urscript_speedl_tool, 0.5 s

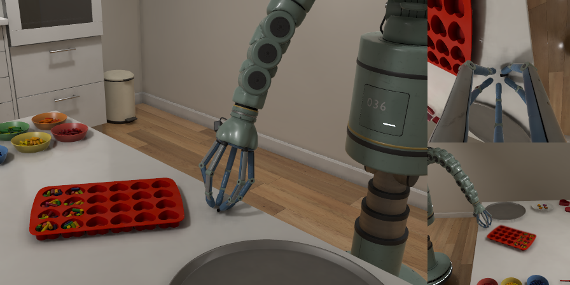R 25 547 960, -25 93 -27, 89 11 -44, 28, tips 0 -20 192, 19 -6 192, 12 16 192, -12 16 192, -19 -6 191. Camera 571, 1 38 92, 100 -2 0

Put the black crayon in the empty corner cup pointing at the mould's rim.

speedl(in_tool([-0.004, 0.003, 0.018, 0.00, 0.00, 0.00]), a=5)
rq_move(215)
set_thumb([0.000, 0.000, 0.000])
set_index([0.000, 0.000, 0.000])
set_middle([0.000, 0.000, 0.000])
set_ring([0.000, 0.000, 0.000])
set_little([0.000, 0.000, 0.000])
